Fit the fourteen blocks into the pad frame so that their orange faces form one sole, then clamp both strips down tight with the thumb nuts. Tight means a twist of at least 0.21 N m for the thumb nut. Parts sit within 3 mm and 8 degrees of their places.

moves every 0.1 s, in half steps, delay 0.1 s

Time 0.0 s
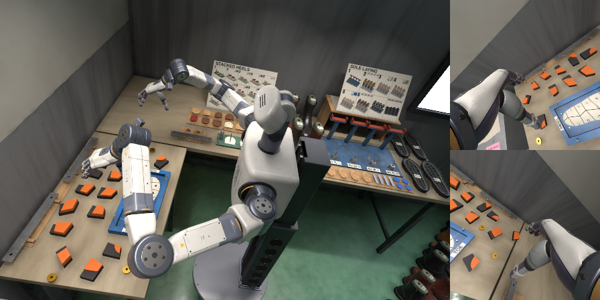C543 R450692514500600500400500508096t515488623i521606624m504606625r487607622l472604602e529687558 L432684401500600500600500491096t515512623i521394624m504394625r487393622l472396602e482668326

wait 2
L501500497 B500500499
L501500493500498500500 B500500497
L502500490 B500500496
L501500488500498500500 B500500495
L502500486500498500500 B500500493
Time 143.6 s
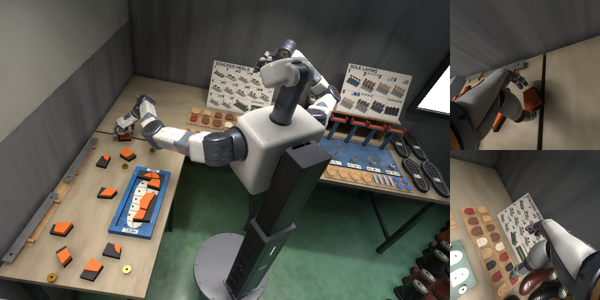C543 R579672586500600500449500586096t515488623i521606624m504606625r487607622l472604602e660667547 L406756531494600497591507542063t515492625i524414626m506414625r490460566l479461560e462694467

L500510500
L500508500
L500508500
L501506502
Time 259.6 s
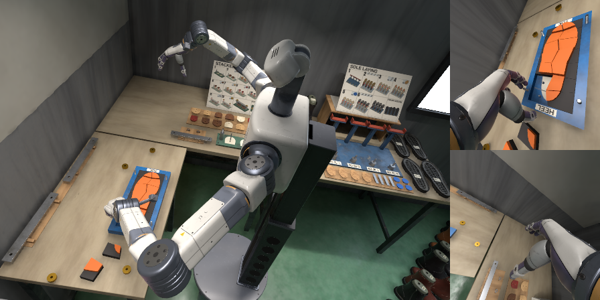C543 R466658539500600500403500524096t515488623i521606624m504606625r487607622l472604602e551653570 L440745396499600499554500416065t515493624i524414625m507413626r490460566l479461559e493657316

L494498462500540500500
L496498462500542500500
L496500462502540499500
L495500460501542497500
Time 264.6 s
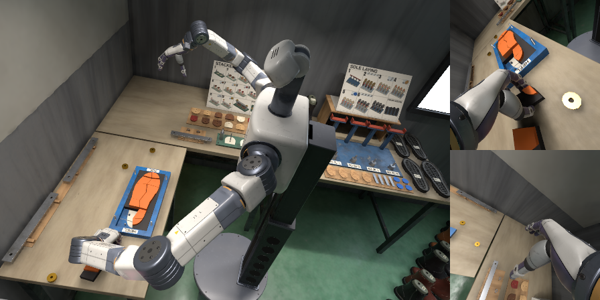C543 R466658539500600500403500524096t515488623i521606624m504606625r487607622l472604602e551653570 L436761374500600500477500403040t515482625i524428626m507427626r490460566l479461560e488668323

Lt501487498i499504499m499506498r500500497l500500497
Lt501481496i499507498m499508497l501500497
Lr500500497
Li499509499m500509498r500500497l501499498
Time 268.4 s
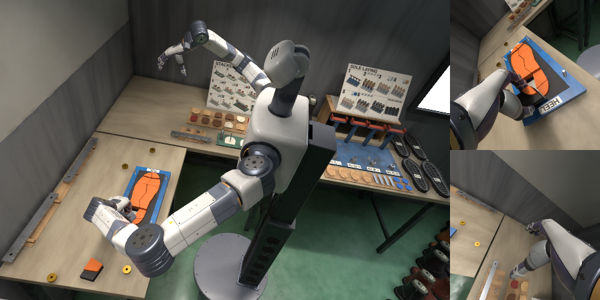C543 R466658539500600500403500524096t515488623i521606624m504606625r487607622l472604602e551653570 L440751403504600501484502401037t515480624i523429625m506427625r490458556l478458551e482665329

L502508499
L502508499
L502508499
L502508499
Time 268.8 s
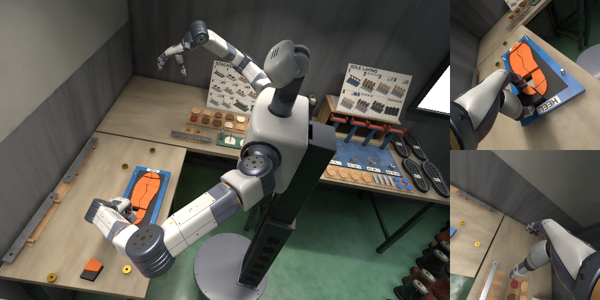C543 R466659539500600500403500524096t515488623i521606624m504606625r487607622l472604602e551653570 L440753403503600501484502401037t515480624i523429625m506427625r490458556l478458551e483666329

hold
hold
hold
hold
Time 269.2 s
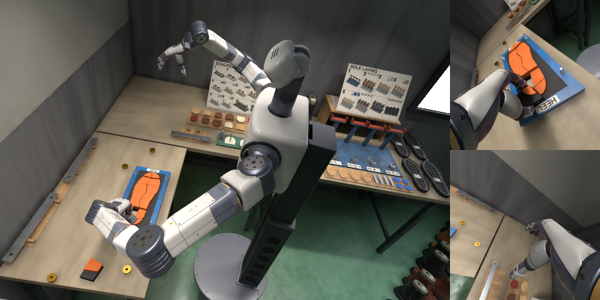C543 R466658539500600500403500524096t515488623i521606624m504606625r487607622l472604602e551653570 L441754403504600501484502401037t515480624i523429625m506427625r490458556l478458551e483666329

hold
L501500502498500501500
L500500504
L500500504499498503500
L499502503
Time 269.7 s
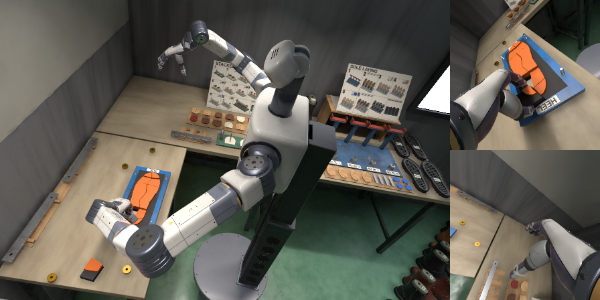C543 R466658539500600500403500524096t515488623i521606624m504606625r487607622l472604602e551653570 L441754403503600500484501401037t515480624i523429625m506427625r490458556l478458551e482666329

L500504500
L500506500
L498504501
L496504502
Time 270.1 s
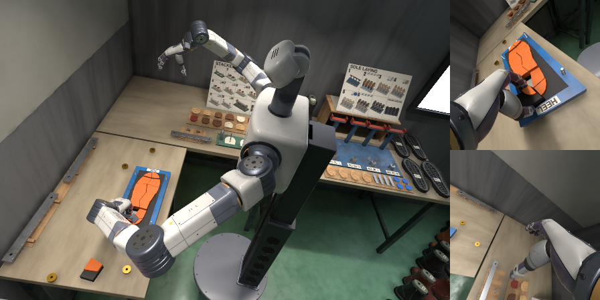C543 R466658539500600500403500524096t515488623i521606624m504606625r487607622l472604602e551653570 L441755403502600500485501401037t515480624i523429625m506427625r490458556l478458551e482667330

hold
L500502500498500501500
L500502500499500503500
L502504499500500504500
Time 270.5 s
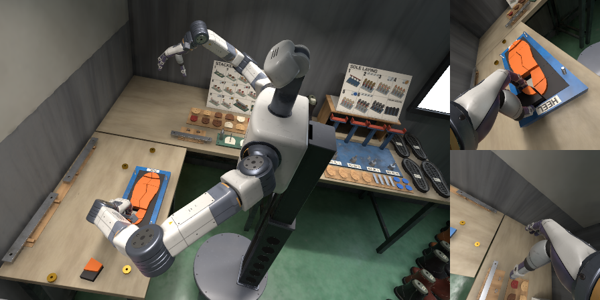C543 R466658539500600500403500524096t515488623i521606624m504606625r487607622l472604602e551653570 L440755404502600500485500401037t515480624i523429625m506427625r490458556l478458551e482667330

hold
L501504497500500504500
hold
hold
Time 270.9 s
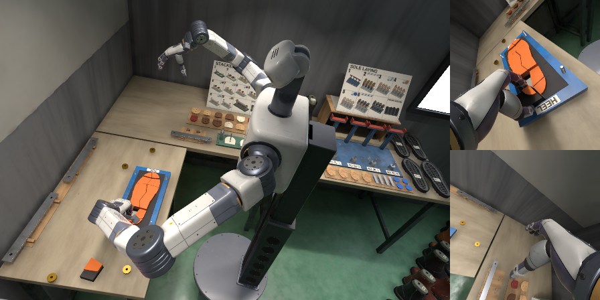C543 R466658539500600500403500524096t515488623i521606624m504606625r487607622l472604602e551653570 L440756403499600500485500401037t515480624i523429625m506427625r490458556l478458551e483667329

L502500499
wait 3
Lt500490498i500504499m500505498
L500498500t500499500i500501500m500501500
Lt500502500i500498500m500498500
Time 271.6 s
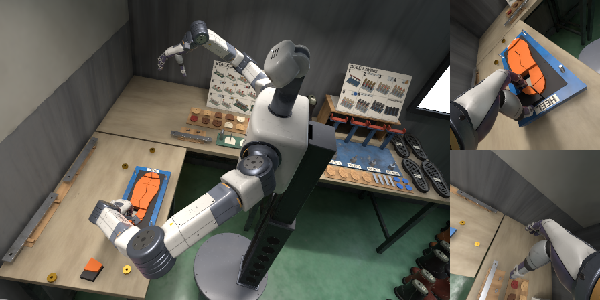C543 R466658539500600500403500524096t515488623i521606624m504606625r487607622l472604602e551653570 L441756403499600500485500401039t515481624i524428625m506427625r490458556l478458551e483667329

Lt500504500i500496500m500496500
Lt500504500i500495500m500495500
Lt500502500i500496500m500496500r500500501l500500501
Lr500500503
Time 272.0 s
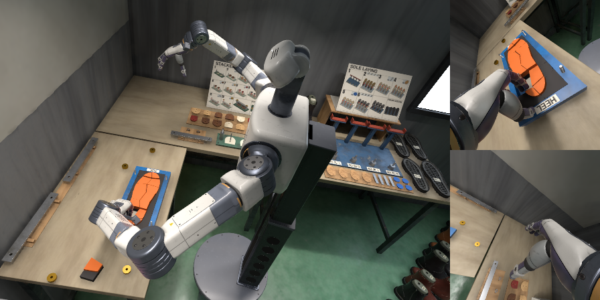C543 R466658539500600500403500524096t515488623i521606624m504606625r487607622l472604602e551653570 L441756403499600500485500401048t515485624i524423625m506422625r490458556l478458551e483667329

Li500498500r500501503l501502505
Lr500502507l500501503
Lr500500504l501503504
Lr500500504l501502503
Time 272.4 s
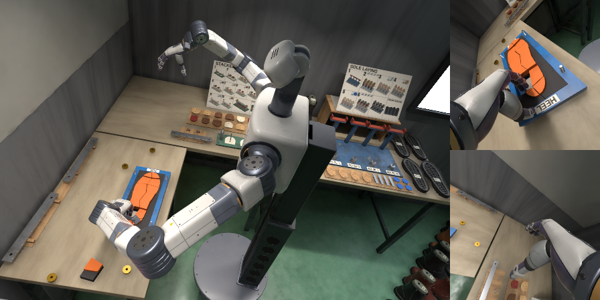C543 R466658539500600500403500524096t515488623i521606624m504606625r487607622l472604602e551653570 L441756403499600500485500401049t515485624i524421625m506421625r490459563l478460556e483667329

Ll501501503
Lr500500502
Lt500505500i500495500m500495500r500500502
L500494500t500506500i500494500m500494500l500499501
L500488500r500501501
